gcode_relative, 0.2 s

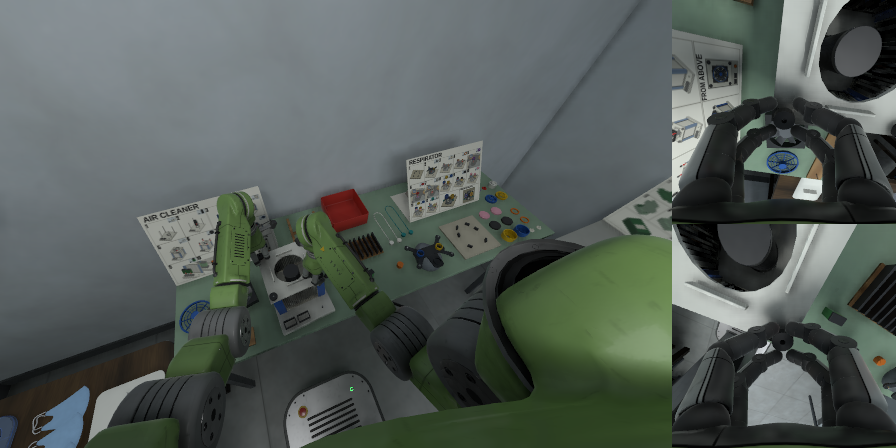R 447 -100 175, 0 0 -100, 51 -86 0, 6, tips 18 -12 144, 18 10 143, -18 10 143, -18 -10 143. L 592 75 175, 0 -1 -100, -98 -21 0, 16, tips 19 16 146, 18 -16 146, -18 -16 146, -18 16 145. Base. Head -21 52. Camera 105 -27 888, 58 -22 -79, -35 -94 0

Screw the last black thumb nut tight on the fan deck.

T1 G91 G1 X0.0 Y0.0 Z0.0 A0.0 B0.0 C0.0 S22.0
T1 M100 (thumb) 0.0 -1.8 0.8
T1 M100 (index) 0.0 2.0 0.9
T1 M100 (middle) 0.0 1.3 0.5
T1 M100 (ring) 0.0 -1.1 0.5
T2 G91 G1 X0.0 Y0.0 Z0.0 A0.0 B0.0 C0.0 S19.2
T2 M100 (thumb) 0.0 1.7 1.3
T2 M100 (index) 0.0 -2.8 2.1
T2 M100 (middle) 0.0 -2.0 1.3
T2 M100 (ring) 0.0 1.8 1.6
